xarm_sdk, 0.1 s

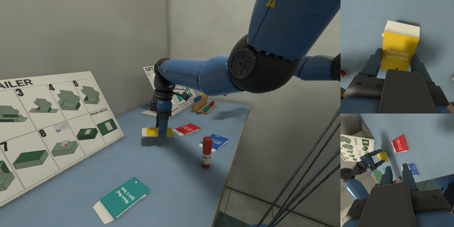R 431 -198 168, 36 66 -66, -31 -58 -75, 26. L 523 108 55, 8 9 -99, 81 -59 1, 69. Base. Camera 126 468 321, 65 -68 -35, -73 -69 -2
right.set_servo_cartesian([430.7, -198.2, 168.3, -131.0, -0.1, -28.5])
right.set_gripper_position(236)
left.set_servo_cartesian([522.9, 108.1, 54.9, 179.2, -6.6, 54.2])
left.set_gripper_position(626)
base.move(0.0, 0.0, 0.0)

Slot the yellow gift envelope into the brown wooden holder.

right.set_servo_cartesian([454.4, -225.7, 178.5, -121.9, 0.1, -34.0])
left.set_servo_cartesian([523.5, 87.6, 61.5, 178.9, -8.2, 39.8])
left.set_gripper_position(581)
